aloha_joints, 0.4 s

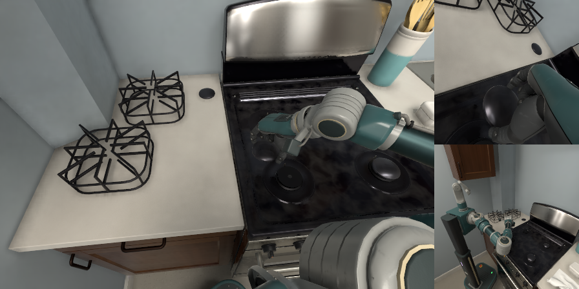R joints 107 115 -113 139 70 -54 17, 338 -329 99, 0 1 -100, 98 20 0, 48, tips 15 4 124, 15 89 125, 6 45 63, -10 43 56, -22 42 51. Torso joints 755. Base. Head -31 52. Camera 115 -44 555, 53 -31 -79, -51 -86 0
[1.865, 2.008, -1.973, 2.427, 1.215, -0.948, 0.297, 0.50, 0.015, 0.004, 0.124, 0.015, 0.089, 0.125, 0.006, 0.045, 0.063, -0.010, 0.043, 0.056, -0.022, 0.042, 0.051, 0.755, 0.000, 0.000, 0.000, -0.536, 0.908]

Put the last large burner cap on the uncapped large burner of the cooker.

[1.839, 2.271, -1.851, 2.380, 1.487, -1.009, -0.149, 0.34, 0.016, 0.017, 0.124, 0.016, 0.076, 0.125, 0.006, 0.045, 0.063, -0.010, 0.043, 0.056, -0.022, 0.041, 0.052, 0.754, 0.000, 0.000, 0.000, -0.536, 0.908]
